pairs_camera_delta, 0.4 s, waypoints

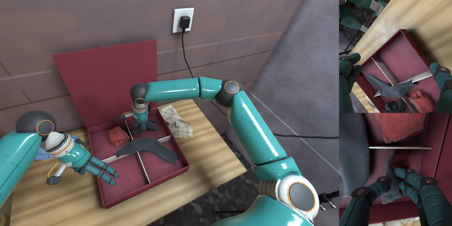R -140 56 772, -16 53 83, -49 -78 40, 0, tips 0 -8 147, 12 6 148, -12 6 148. L -231 195 523, 28 71 65, -91 -1 41, 120, tips 0 70 145, 12 -68 146, -12 -68 146. Base. Camera 1447, 8 -65 -75

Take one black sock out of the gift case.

R: position x=+18 y=-25 z=-30 rotation rx=-1.3 ry=+0.4 rz=-0.5 thumb thumb_x=+0 thumb_y=+15 thumb_z=-7 index index_x=+0 index_y=-10 index_z=-5 middle middle_x=+0 middle_y=-12 middle_z=-7 | L: position x=+1 y=+0 z=+0 grip=-1 thumb thumb_x=+0 thumb_y=+0 thumb_z=+0 index index_x=+0 index_y=+0 index_z=+0 middle middle_x=+0 middle_y=+0 middle_z=+1 | base forward=-1 left=+0 turn_left=+0.0
